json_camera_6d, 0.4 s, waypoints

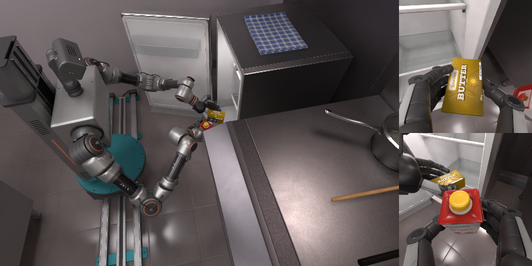R 37 -11 1331, 59 -13 80, 71 54 -44, 50, tips 0 -38 145, 23 29 146, 0 30 146, -23 30 146. L 93 -103 1438, 79 47 40, -19 79 -58, 56, tips 0 37 145, 23 -31 147, 0 -37 147, -23 -38 146. Base. Camera 1575, -5 -59 -80
{"right": {"position": [0.037, -0.011, 1.331], "rotation": [0.375, -0.831, -0.410, 0.714, 0.541, -0.444], "gripper": 0.050, "thumb": [0.000, -0.038, 0.145], "index": [0.023, 0.029, 0.146], "middle": [0.000, 0.030, 0.146], "ring": [-0.023, 0.030, 0.146]}, "left": {"position": [0.093, -0.103, 1.438], "rotation": [0.589, -0.381, -0.713, -0.188, 0.793, -0.579], "gripper": 0.056, "thumb": [0.000, 0.037, 0.145], "index": [0.023, -0.031, 0.147], "middle": [0.000, -0.037, 0.147], "ring": [-0.023, -0.038, 0.146]}, "base": [0.000, 0.000, 0.000]}

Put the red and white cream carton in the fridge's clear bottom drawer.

{"right": {"position": [0.041, 0.048, 1.412], "rotation": [0.375, -0.831, -0.410, 0.714, 0.541, -0.445], "gripper": 0.035, "thumb": [0.000, -0.014, 0.139], "index": [0.023, 0.016, 0.143], "middle": [0.000, 0.016, 0.143], "ring": [-0.023, 0.017, 0.143]}, "left": {"position": [0.098, -0.044, 1.519], "rotation": [0.589, -0.381, -0.713, -0.187, 0.794, -0.579], "gripper": 0.041, "thumb": [0.000, 0.016, 0.139], "index": [0.023, -0.019, 0.144], "middle": [0.000, -0.021, 0.144], "ring": [-0.023, -0.030, 0.145]}, "base": [0.000, 0.000, 0.000]}
